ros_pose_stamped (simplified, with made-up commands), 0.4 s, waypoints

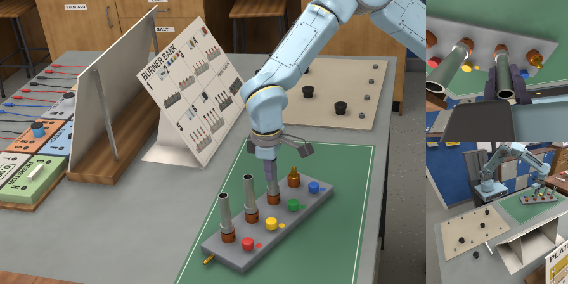R 540 277 109, 0 0 -100, -5 -100 0, 21. Base. Camera 261 1320 860, 31 -80 -52, -95 -30 -11
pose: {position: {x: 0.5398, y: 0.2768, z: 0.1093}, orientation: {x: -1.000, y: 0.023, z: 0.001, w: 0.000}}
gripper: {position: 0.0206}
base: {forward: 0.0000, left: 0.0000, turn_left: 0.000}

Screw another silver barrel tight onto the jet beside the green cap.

pose: {position: {x: 0.5421, y: 0.2758, z: 0.1083}, orientation: {x: -0.984, y: 0.177, z: 0.001, w: 0.001}}
gripper: {position: 0.0122}
